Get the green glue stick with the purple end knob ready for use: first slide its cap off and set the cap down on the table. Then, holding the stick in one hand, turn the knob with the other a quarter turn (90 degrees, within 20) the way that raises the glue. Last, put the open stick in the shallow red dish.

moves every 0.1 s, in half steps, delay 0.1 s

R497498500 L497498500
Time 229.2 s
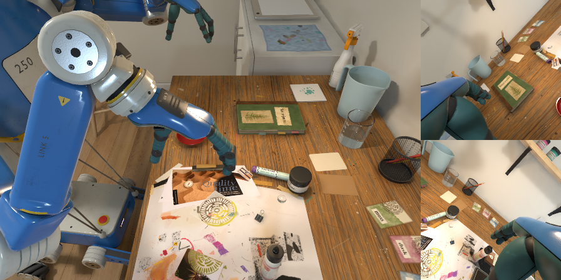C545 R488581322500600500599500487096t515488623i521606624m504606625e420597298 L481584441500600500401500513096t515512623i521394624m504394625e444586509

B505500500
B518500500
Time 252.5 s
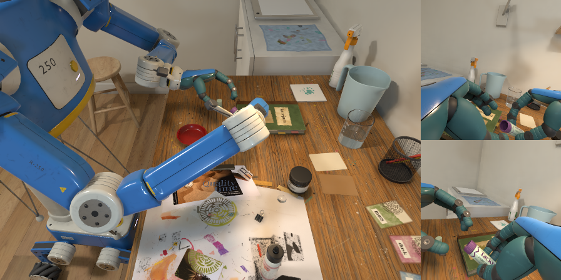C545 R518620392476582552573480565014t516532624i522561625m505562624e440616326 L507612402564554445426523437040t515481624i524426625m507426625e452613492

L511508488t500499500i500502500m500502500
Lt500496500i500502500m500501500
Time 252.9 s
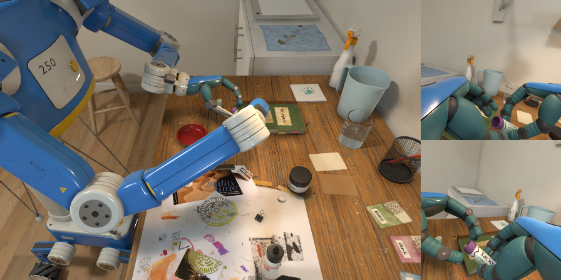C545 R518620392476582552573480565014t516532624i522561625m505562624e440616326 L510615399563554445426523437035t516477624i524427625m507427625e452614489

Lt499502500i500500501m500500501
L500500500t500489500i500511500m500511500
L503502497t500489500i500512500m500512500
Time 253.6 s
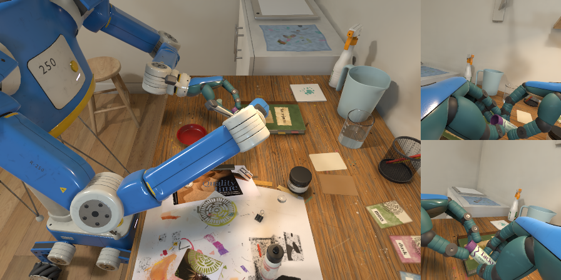C545 R518620392476582552573480565014t516532624i522561625m505562624e440616326 L511615398563554445426523437014t515469625i524440626m507440625e453614489

Lt501489496i499504498m499503498
Lt501489497
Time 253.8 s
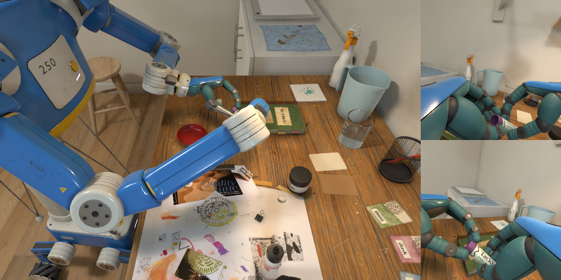C545 R518620392476582552573480565014t516532624i522561625m505562624e440616326 L511616398563554445426523437013t515468624i524440625m506440624e453614489

Li499505499m500504499
hold
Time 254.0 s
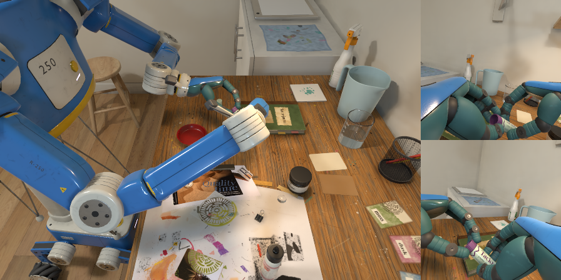C545 R518620392476582552573480565014t517532624i522561625m505562624e440616326 L511616398563554445426523437011t515466623i524439625m506440624e453614489

Lt501490497i499506498m500505498
hold
Li499506498
L499498501501500499500
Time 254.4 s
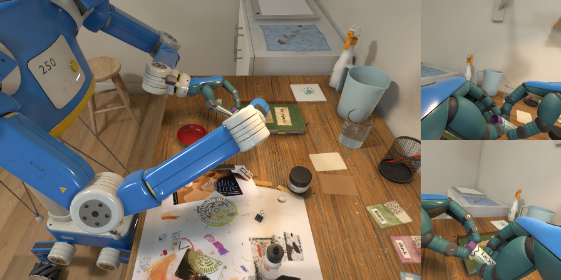C545 R518620392476582552573480565014t517532624i522561625m505562624e440616326 L511616398563554445426523437011t515466623i524440625m506441624e453614489

L499498501512510489500e507482517
L497498500527522479500
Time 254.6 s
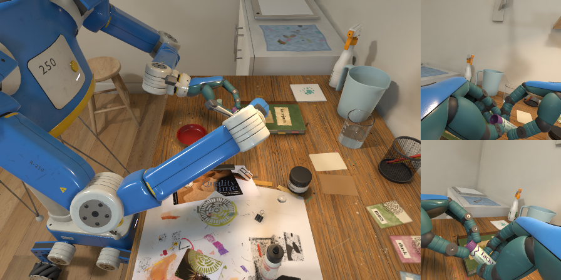C545 R518620392476582552573480565014t517532624i522561625m505562624e440616326 L511616398563554445426524438011t515466623i524440625m506441624e453614489

L497496500543536464500
Rt500515495 L499496501555548451500e507432566
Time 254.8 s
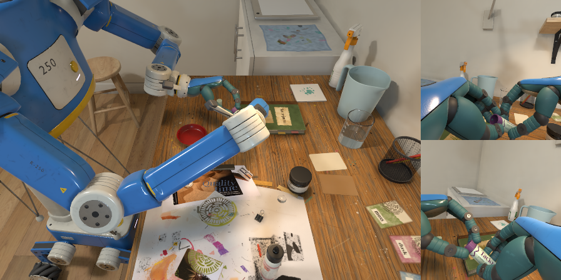C545 R518620392476582552573480565014t517532624i522561625m505562624e440616326 L511616398563555446423538449011t515466623i524440625m506441624e454611492

L499498501563556444500
L499498501567558443500
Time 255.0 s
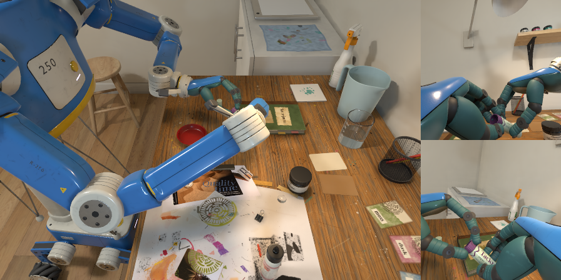C545 R518620392476582552573480565014t516532624i522561625m505562624e440616326 L511615398564554446425561473011t515466623i524440625m506441624e454605499

L497496500569560442500e503410558
L497496500567558443500
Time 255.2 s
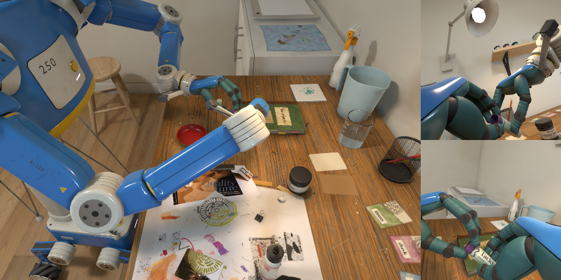C545 R518620392476582552573480565014t516532624i522561625m505562624e440616326 L511616398564554446437578504011t515466623i524440625m506441624e455597506

L499498501558550451500
L499498501546540462500
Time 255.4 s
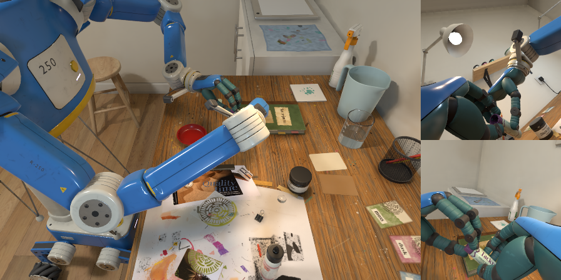C545 R518620392476582552573480565014t516532624i522561625m505562624e440616326 L511616398564554446458584534011t515466623i524440625m506441624e455588510

L497496500531528475500e503458513
L497496500521518484500
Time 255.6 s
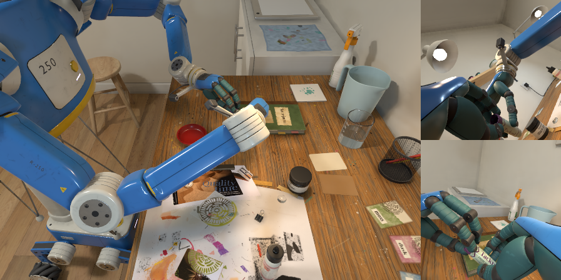C545 R518620392476582552573480565014t516532624i522561625m505562624e440616326 L511616398564554446476581553011t515466623i524440625m506441624e455581513

hold
L497498500503504497500
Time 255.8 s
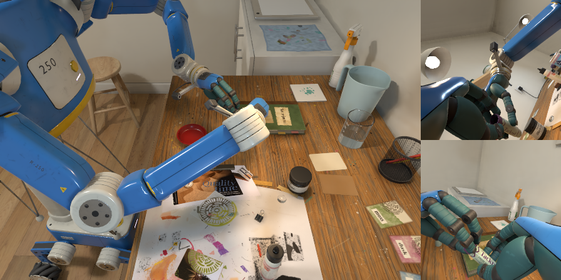C545 R518620392476582552573480565014t516532624i522561625m505562624e440616326 L511616398564555446480580557011t515466623i524440625m506441624e455579514

hold
L497496500500500500500
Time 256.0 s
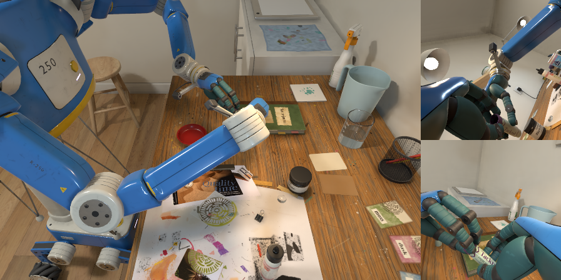C545 R518620392476582552573480565014t516532624i522561625m505562624e440616326 L511616398564555445481580557011t515466623i524440625m506441624e455579514

hold
hold
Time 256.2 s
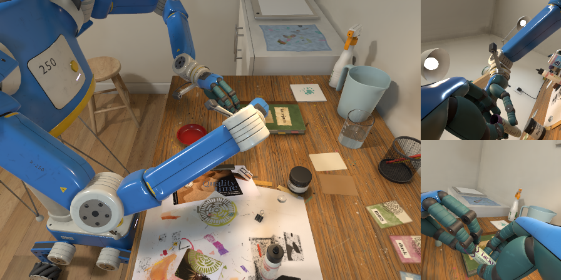C545 R518620392476582552573480565014t516532624i522561625m505562624e440616326 L511616398564555446480580557011t515466623i524440625m506441624e455579514

Lt500495499i499503499m500502499
L496496501t501500500i500501500m500501500
L494494502t500502500i500498500m500498500
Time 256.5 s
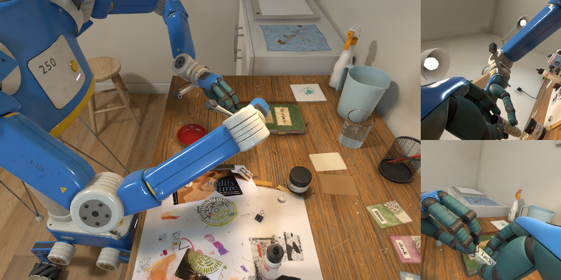C545 R518620392476582552573480565014t516532624i522561625m505562624e440616326 L511616398564555446480580557012t515467624i524440625m506441624e455579514

L491490505t500504500i500496500m500495500
L479478516t500511500i500488500m500488500
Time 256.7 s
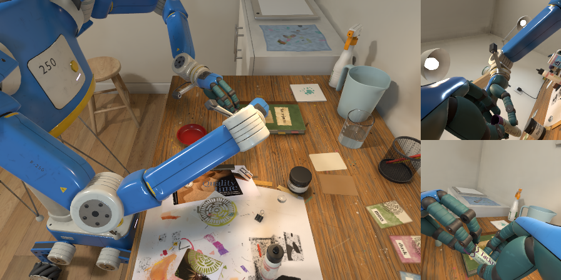C545 R518620392476582552573480565014t516532624i522561625m505562624e440616326 L510615399564555446480580557014t515468624i524438625m506440624e455579514

R494496500500498500500 L470464529t500516501i500483500m500483501
R474496507492496494500 L482442543499498499500t500513501i500487500m500487501
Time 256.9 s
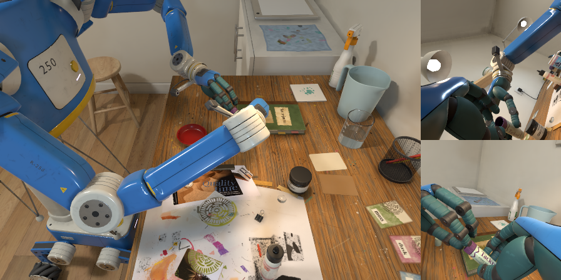C545 R518621392475582552573480565014t515532624i522561625m505562624e440616326 L508613401564555446480580557026t515474624i524432625m506433624e454577516

R452496515480494486500 L502426551495498497500t500507500
R438498520473494481500t503515495 L524418551495498497500e467446532
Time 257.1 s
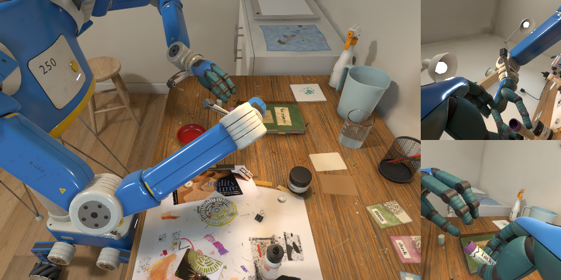C545 R513621393478586546571482568014t515532624i522561625m505562624e439617324 L507605407565553445480581556045t515483625i524422625m506423625e448571522

R432496523471492480500 L534422547495498497500e475446523
R430498524471490480500 L533432537496498496500e479462516
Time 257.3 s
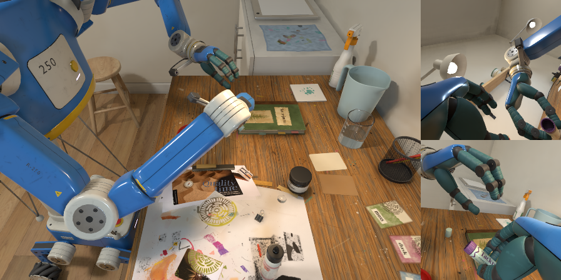C545 R509621395482590539569483571014t516532624i522561625m505562624e438617323 L510599411565552445481582555046t515483624i524422625m506423625e446568524

R429498523470490478500 L528448529496498496500e484478512
R429500523470492478500 L515468516
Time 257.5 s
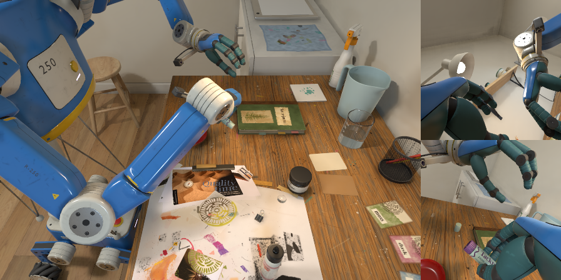C545 R502621397488595528565486575014t516532624i522561625m505562624e436618321 L513592415566550445482583553046t515483624i524422625m506423625e444563525

R429502523471492480500
R432508523471492480500
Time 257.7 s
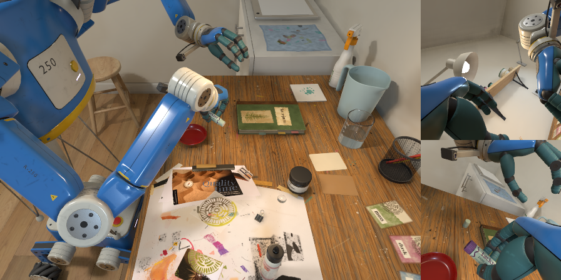C545 R495622399495598517562489578014t516532624i522561625m505562624e435619320 L515590416567550444482583552046t515484624i524422625m506423625e443561526

R436514522471490480500
R442528519471490480500
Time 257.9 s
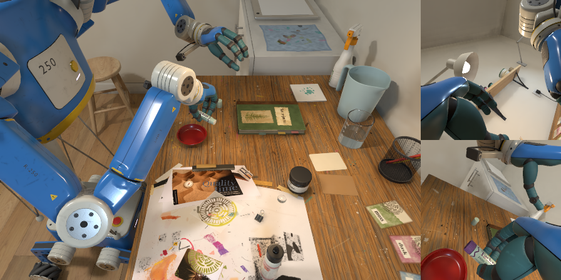C545 R488623401502600507559493580014t516532624i522561625m505562624e434619319 L515590416567550444482583552046t515484624i524422625m506423625e443561526

R454540514476492481500 L499498499
R473550508482494486500
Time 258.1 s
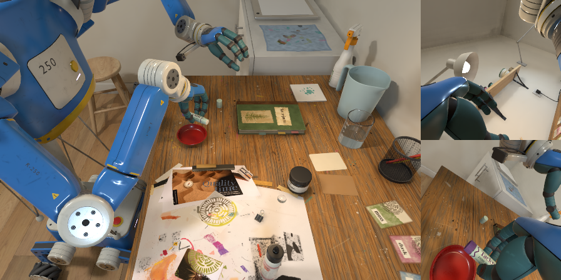C545 R482628403511599495555498583014t516532624i522561625m505562624e433619319 L515590416567549445482583552046t515484624i524422625m506423625e443561526

R487548503488496492500
R494530500
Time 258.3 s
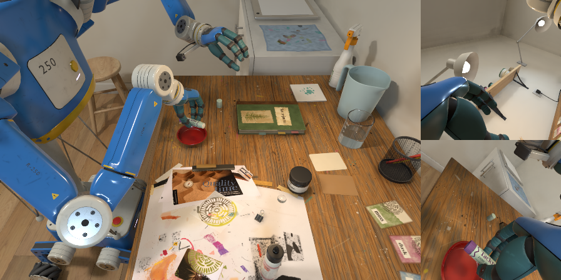C545 R481632403514599492554499584014t516532624i522561625m505562624e433620319 L515590416567549445482583552046t515484624i524422625m506423625e443561526

hold
R499498499
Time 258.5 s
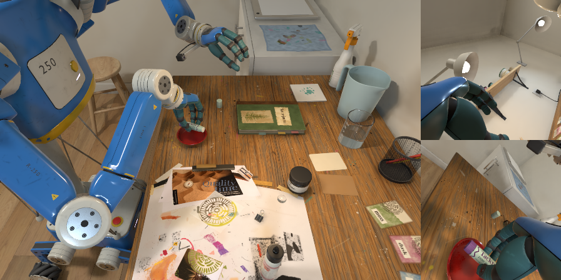C545 R481635403514598490554501584014t516532624i522561625m505562624e431621319 L515590416567550445482583552046t515484624i524422625m506423625e443561526

hold
hold
R500516500500502497500
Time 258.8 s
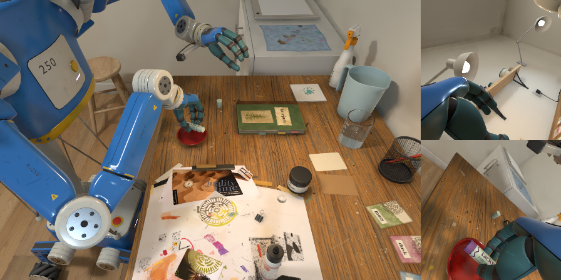C545 R481635403514598490554501584014t516532624i522561625m505562624e431621319 L515590416567549445482583552046t515484624i524422625m506423625e443561526

R501534499
R500538497500500497500e476518500
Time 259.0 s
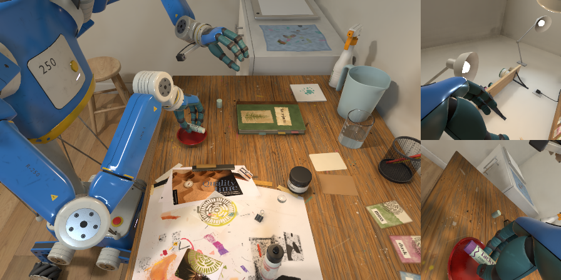C545 R481638403515598490555500584014t516532624i522561625m505562624e430622318 L515590416567550445482583552046t515484624i524422625m506423625e443561526

R499526499500500497500
R497512500
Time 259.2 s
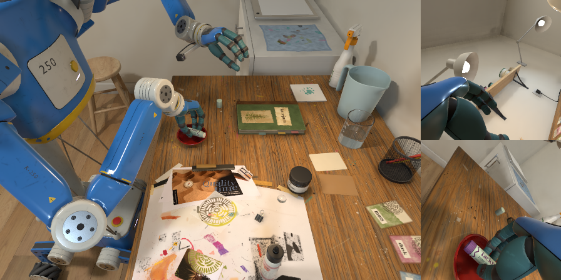C545 R482641403516598490554500584014t516532624i522561625m505562624e428623318 L515590416567550445482583552046t515484624i524422625m506423625e443561526

hold
R499498499
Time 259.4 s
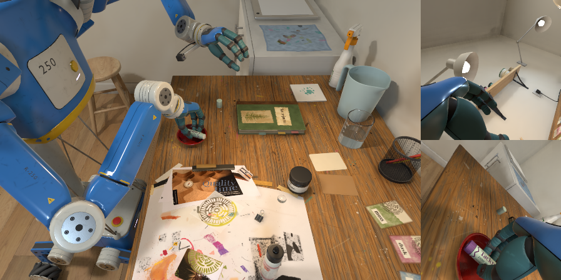C545 R482642403516598490555500584014t516532624i522561625m505562624e427624319 L515590416567549445482583552046t515484624i524422625m506423625e443561526

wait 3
Rt501511497i499491497m500497499
R499494499t500504499i500497499m500499500
Rt500499500i500501500m500501500
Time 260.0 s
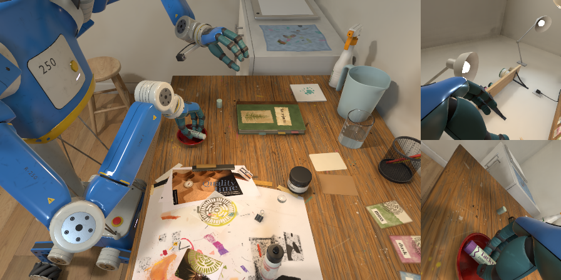C545 R482642403516598490555500584015t516532624i522561625m505562624e427624319 L515590416567550445482583552046t515484624i524422625m506423625e443561526

R499490499t500497500i500503500m500503500
R497468500t500495500i500505500m500505500
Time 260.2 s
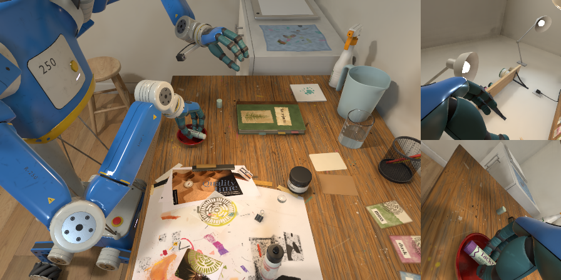C545 R482642403516598490555500584017t516531624i522562625m505563625e427624319 L515590416567550445482583552046t515484624i524422625m506423625e443561526

R496442498t500488500i500513500m500511500
R486414499t500490500i500511500
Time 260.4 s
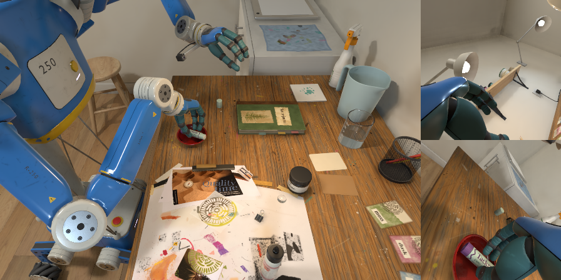C545 R481638403516598490555500584022t516528624i522565625m505566625e428623319 L515590416567550445482583552046t515484624i524422625m506423625e443561526

R476400500i499507500
R470404500m499502501
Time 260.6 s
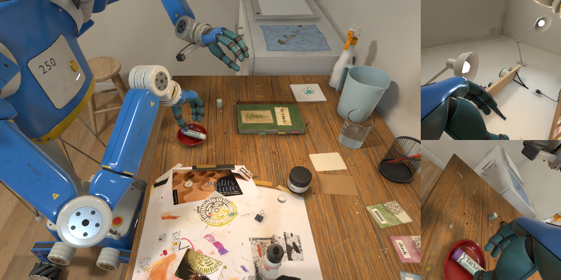C545 R479626403516598490555499584039t516520624i522574625m505574625e434619320 L515590416567549445482583552046t515484624i524422625m506423625e443561526

R469424498t499500500
R477456499
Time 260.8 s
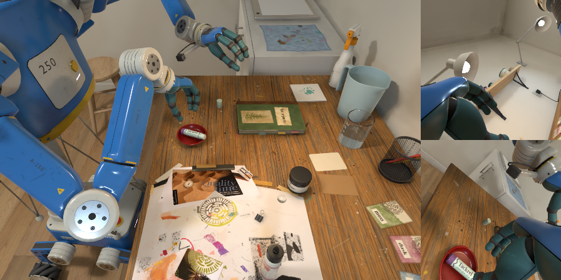C545 R476618403517598490555499584040t516519624i521574625m504574625e438617322 L515590416567549445482583552046t515484624i524422625m506423625e443561526

hold
hold
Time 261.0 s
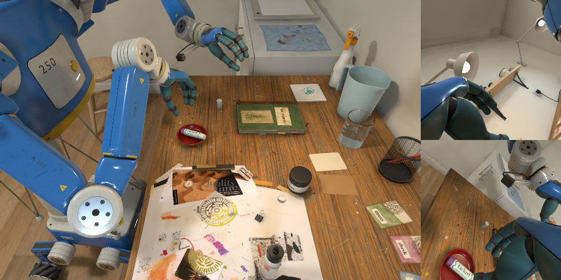C545 R475616403517598490555499584039t515520624i521574625m504574626e438616322 L515590416567549445482583552046t515484624i524422625m506423625e443561526

hold
hold
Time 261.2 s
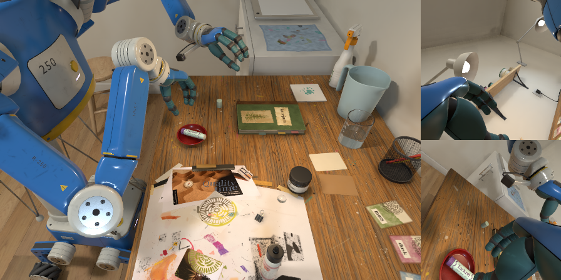C545 R475616403516598490555500584039t515520624i521574625m504574626e439616322 L515590416567550445482583552046t515484624i524422625m506423625e443561526

hold
hold
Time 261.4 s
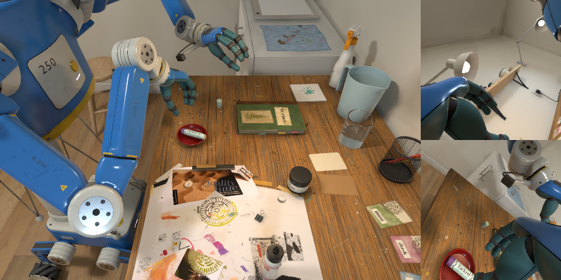C545 R475616403516598490555500584039t515520624i521574625m504574626e439616322 L515590416567550445482583552046t515484624i524422625m506423625e443561526

hold
hold
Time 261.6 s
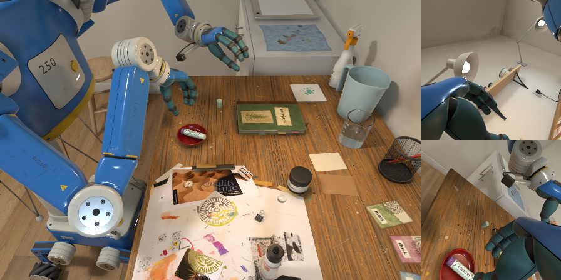C545 R475616403516598490555500584039t515520624i521574625m504574626e439616322 L515590416567549445482583552046t515484624i524422625m506423625e443561526

hold
hold
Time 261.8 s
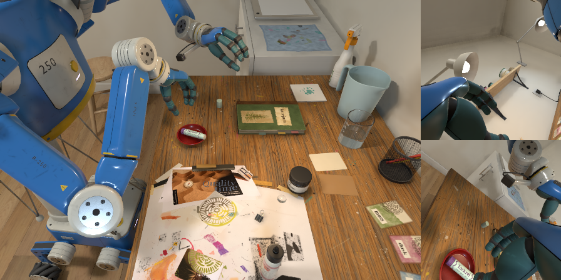C545 R475616403516598490555500584039t515520624i521574625m504574626e439616322 L515590416567549445482583552046t515484624i524422625m506423625e443561526

done
